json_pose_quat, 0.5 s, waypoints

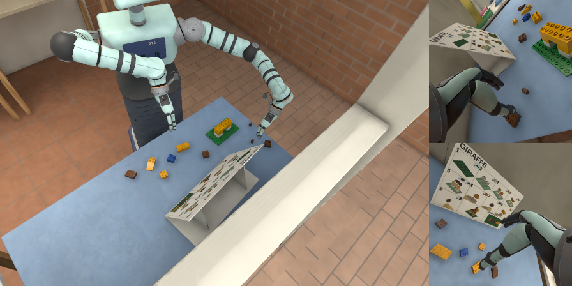R 483 3 286, 0 0 -100, 100 0 0, 81, tips 13 -10 103, 18 89 104, 3 89 105. L 548 430 96, -1 -1 -100, -58 82 0, 48, tips 12 -8 105, 17 -69 105, 4 -70 106. Camera 1169 -124 1156, -50 24 -83, 36 93 6
{"right": {"position": [0.483, 0.003, 0.286], "rotation": [0.002, 0.708, 0.706, 0.001], "gripper": 0.081, "thumb": [0.013, -0.010, 0.103], "index": [0.018, 0.089, 0.104], "middle": [0.003, 0.089, 0.105]}, "left": {"position": [0.548, 0.430, 0.096], "rotation": [0.004, 0.303, -0.953, 0.003], "gripper": 0.048, "thumb": [0.012, -0.008, 0.105], "index": [0.017, -0.069, 0.105], "middle": [0.004, -0.070, 0.106]}}

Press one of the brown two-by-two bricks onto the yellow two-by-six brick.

{"right": {"position": [0.484, 0.003, 0.285]}, "left": {"position": [0.574, 0.462, 0.093], "rotation": [0.002, 0.481, -0.877, 0.001], "thumb": [0.013, -0.008, 0.105]}}
